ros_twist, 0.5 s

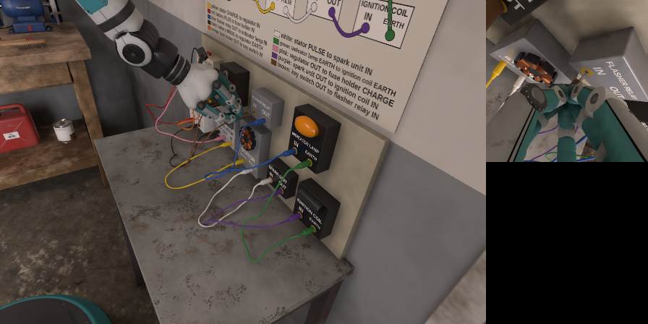R 672 -250 222, 66 -40 -63, -44 -89 11, 4, tips 0 -9 148, 8 -1 148, 3 8 150, -8 10 147, -11 -5 146. Base. Camera 216 -711 553, 59 55 -59, 71 -70 5

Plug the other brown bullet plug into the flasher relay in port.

twist: {linear: {x: 0.006, y: -0.002, z: 0.000}, angular: {x: 0.00, y: 0.00, z: 0.00}}
gripper: {position: 0.000}
thumb: {thumb_x: 0.000, thumb_y: 0.000, thumb_z: 0.000}
index: {index_x: 0.000, index_y: 0.000, index_z: 0.000}
middle: {middle_x: 0.000, middle_y: 0.000, middle_z: 0.000}
ring: {ring_x: 0.000, ring_y: 0.000, ring_z: 0.000}
little: {little_x: 0.000, little_y: 0.000, little_z: 0.000}
cmd_vel: {linear: {x: 0.000, y: 0.000}, angular: {z: 0.000}}
